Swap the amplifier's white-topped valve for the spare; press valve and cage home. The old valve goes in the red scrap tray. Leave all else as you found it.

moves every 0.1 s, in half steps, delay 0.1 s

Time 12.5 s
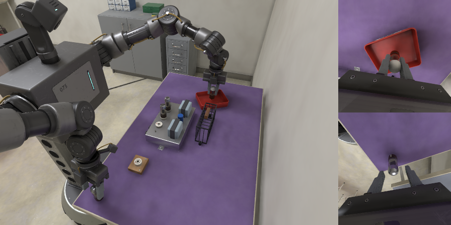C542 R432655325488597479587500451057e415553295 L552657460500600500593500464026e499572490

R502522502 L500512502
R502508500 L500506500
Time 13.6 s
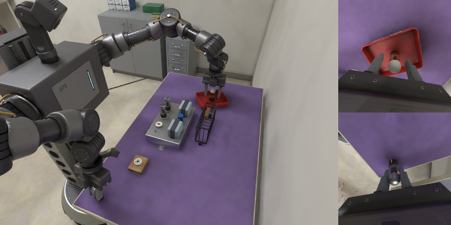C542 R432661325488597479587500451025e419557295 L552660461500600500593500464061e500575491

R498494500 L500488498
R498482500 L500464498
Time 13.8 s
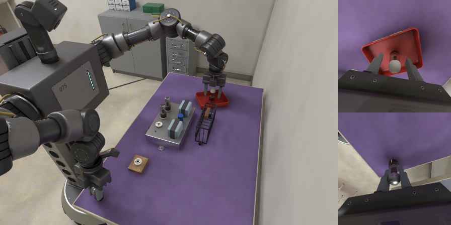C542 R432661325488597479587500451025e419557295 L552660461500600500593500464061e500575491

R500466500500496500500 L498440496
R500454498500490500500e469462508 L496426497
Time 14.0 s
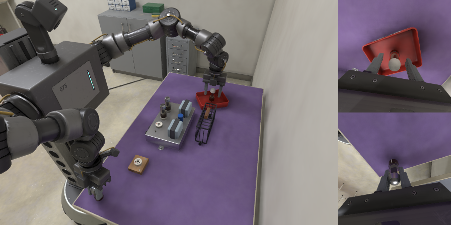C542 R432658325488597479588500452025e417554295 L552656460500600500593500464061e499572490

R504442503500480500500e464452515 L492430485500500500483
R508430513500472500500e463446523 L486442466
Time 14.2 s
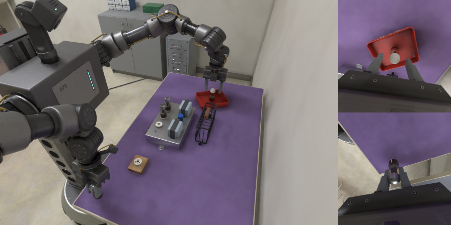C542 R432653325489597479590500456025e413550297 L552648460500600500593500464061e497568489

R515426526500466500500e472446532 L480458440
R525430541500464500500e485448542 L475468414
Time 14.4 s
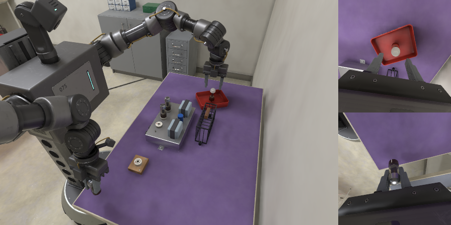C542 R433646327492597478594500465025e410544299 L550643456500600500593500464051e496565485

R535444554500462500500e503456554 L471472401e489476433
R541456567500462500500 L469470395e482472426
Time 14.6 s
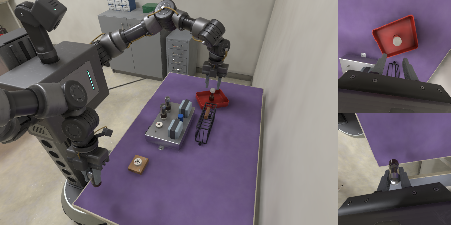C542 R435641330494597477597500475025e409541302 L548641449500600500593500464044e496564482

R548466579500462500500 L471470397e482478422
R556472588500462500500 L472474395e483490415
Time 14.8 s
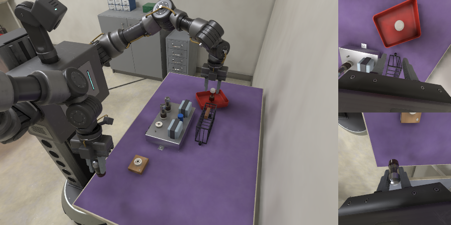C542 R439636336497597476599500488025e411537308 L545638439500600500593500464044e494561475

R562474593500460500500 L474478394e481496412
R562474591500462500500 L473482401e473492417
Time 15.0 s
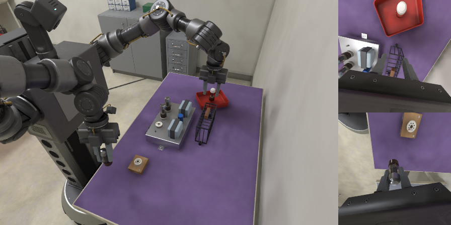C542 R446632347501597476600500505025e417534320 L542634425500600500593500464044e492560462

R560470593500462500500 L473482415e473490429
R560470595502462498500 L478484438e477494448
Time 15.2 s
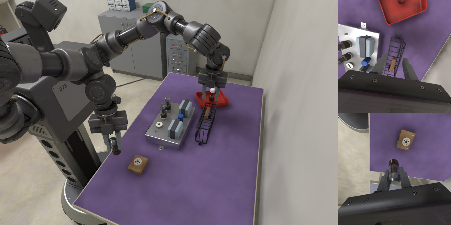C542 R451630354503597476599500515025e419533324 L540633418500600500593500464044e490559457

R563470599502460498500 L487488463498500500500
R562476595500462500500 L496496486
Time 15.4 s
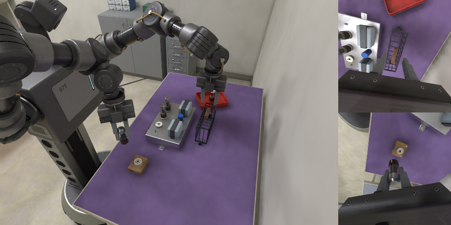C542 R457627364507597477596500528025e422532333 L537631411500600500593500464044e488558451

R564480593500462500500
R562482591500462500500
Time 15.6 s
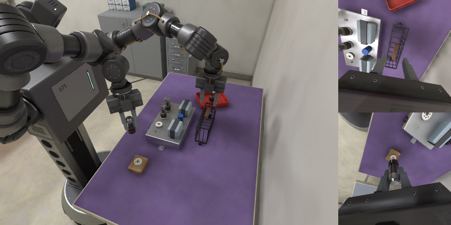C542 R464625373510597478591500541025e424531341 L537631409500600500593500464044e487558450

R557484587502462498500
R555484586502462498500
